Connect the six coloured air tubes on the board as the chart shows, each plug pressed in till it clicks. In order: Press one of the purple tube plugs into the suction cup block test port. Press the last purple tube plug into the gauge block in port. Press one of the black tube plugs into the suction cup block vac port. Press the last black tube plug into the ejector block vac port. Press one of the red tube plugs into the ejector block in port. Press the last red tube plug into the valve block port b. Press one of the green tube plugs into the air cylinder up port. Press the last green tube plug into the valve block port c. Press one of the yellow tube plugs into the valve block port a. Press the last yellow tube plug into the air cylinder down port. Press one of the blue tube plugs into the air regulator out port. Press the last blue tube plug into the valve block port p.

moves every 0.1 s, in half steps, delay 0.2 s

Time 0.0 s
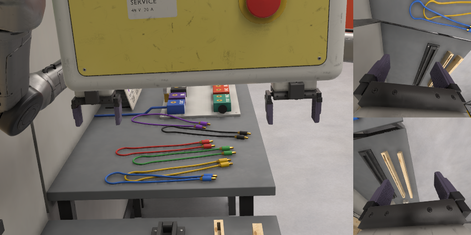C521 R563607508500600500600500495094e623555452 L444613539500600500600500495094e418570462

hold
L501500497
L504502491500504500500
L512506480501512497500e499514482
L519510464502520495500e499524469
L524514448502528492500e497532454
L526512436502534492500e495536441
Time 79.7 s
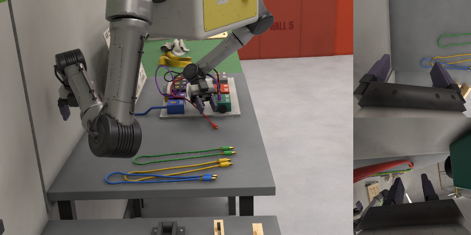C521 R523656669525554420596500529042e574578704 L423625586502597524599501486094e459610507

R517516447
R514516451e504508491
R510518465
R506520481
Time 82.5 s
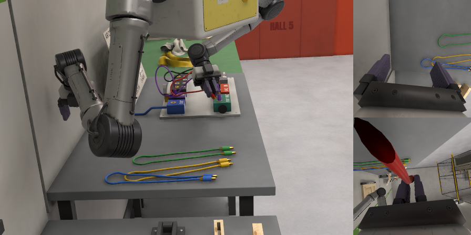C521 R526631662522566429595503532013e586558711 L423625585502597524599501486094e459610507

R469446622540490524500
R467460627540490524500
R465472633542490523500
R465480636542490523500
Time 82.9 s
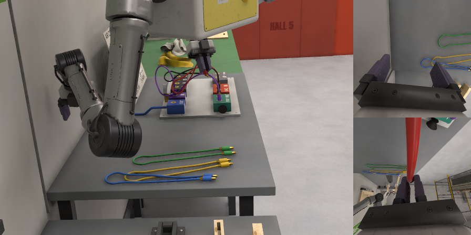C521 R521618681515584448592507539013e589548713 L423625585502597524599501486094e459610507

R464488638542490523500
R463494641542490523500
R463500641542490523500
R462504639542490523500
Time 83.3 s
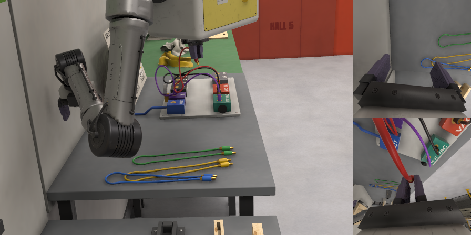C521 R513614713501598479587509549013e589542714 L423625585502597524599501486094e459610507

R462510639543490524500e483508507
R462516639543490524500
R464522638543490524500
R464530631542490523500
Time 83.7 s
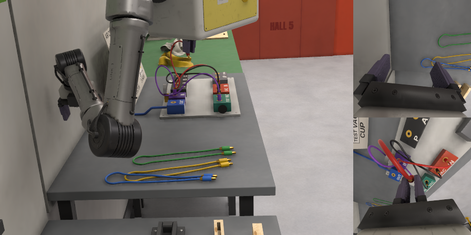C521 R505615742486599507582508557013e586544716 L423625585502597524599501486094e458610507

R465546624539490522500
R467562611535492518500
R476582586526494513500
R484598559516496509500
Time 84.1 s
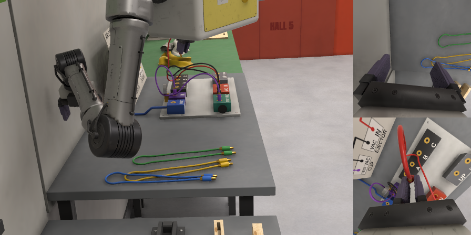C521 R498622768470590532576503564013e578554716 L423625585502597524599501486094e458610507

R494602531509498504500
R497590511
R500564500
R501538497
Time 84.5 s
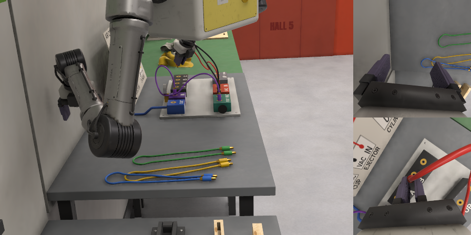C521 R495638779464585540575500566013e569563715 L423625585502597524599501486094e458610507

R502516499
R500506500
hold
hold
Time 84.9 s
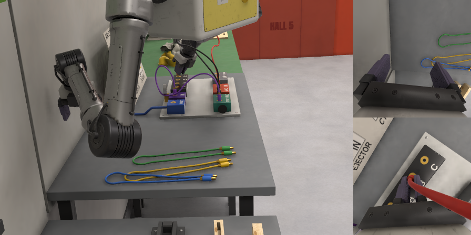C521 R495647780464584540575500566013e565568713 L423625585502597524599501486094e458610507

hold
hold
R498506501504500503500
R497512499506500506500
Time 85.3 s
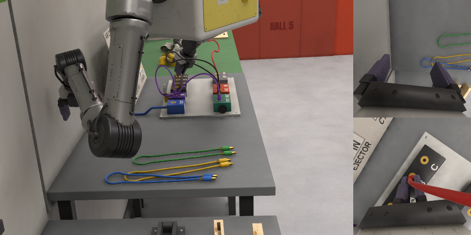C521 R495647779464584540575500566013e565568713 L423625585502597524599501486094e458610507

R497516499506500506500
R499516498
R500514500
R500512500
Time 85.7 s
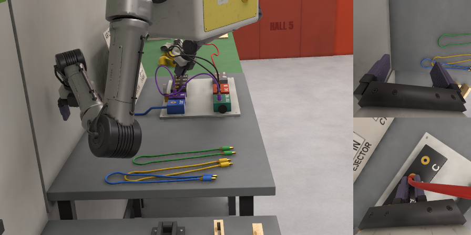C521 R495649779462582543575500566013e565570712 L423625585502597524599501486094e458610507

R500508500
hold
hold
hold
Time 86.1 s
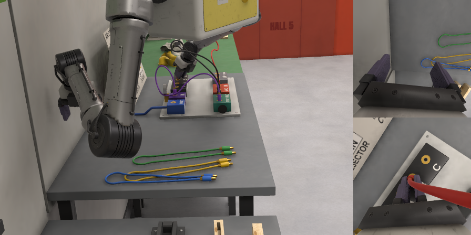C521 R495651779462582543575500566013e564571712 L424625585502597524599501486094e458610507

R500514496499500498500
R501524493496500497500e486504499
R502526492495500496500
R501524490492500493500
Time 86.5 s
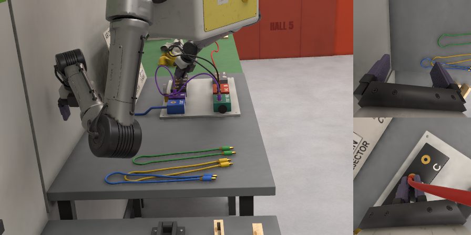C521 R495652779462582543575500566013e564572712 L424625586502597524599501486094e458610507

R501522493490500490500
R501516493491500491500
R504518491500500500500
R505520488507500505500
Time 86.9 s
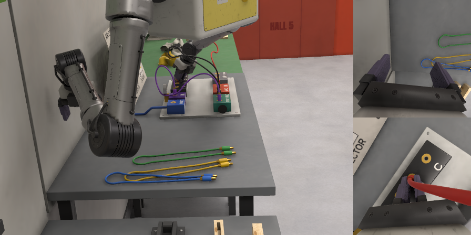C521 R495653779464584540575500566014e561571712 L423625586502597524599501486094e459610507

hold
R503520489497500499500
R501520490496500497500
hold
